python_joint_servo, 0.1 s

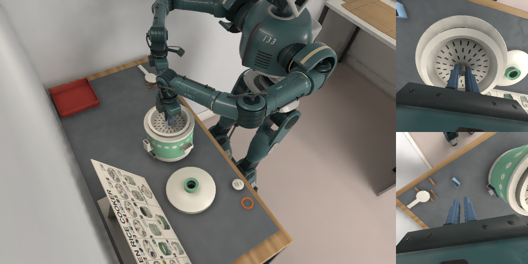R joints 83 50 -81 112 87 -95 77, 422 -202 197, 0 0 -100, 26 97 0, 11. L joints 93 11 -99 79 94 -82 67, 493 4 170, 0 0 -100, 0 100 0, 15. Torso joints 449. Base. Camera 806 659 1046, -35 -50 -79, -86 52 5
right.servo_j([1.443, 0.877, -1.411, 1.958, 1.518, -1.658, 1.336])
right.gripper.move(0.011)
left.servo_j([1.621, 0.195, -1.724, 1.374, 1.644, -1.439, 1.167])
left.gripper.move(0.015)
torso.move(0.449)
base.move(0.000, 0.000, 0.000)

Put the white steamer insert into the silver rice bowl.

right.gripper.move(0.051)
left.servo_j([1.620, 0.195, -1.725, 1.374, 1.643, -1.437, 1.167])
left.gripper.move(0.030)
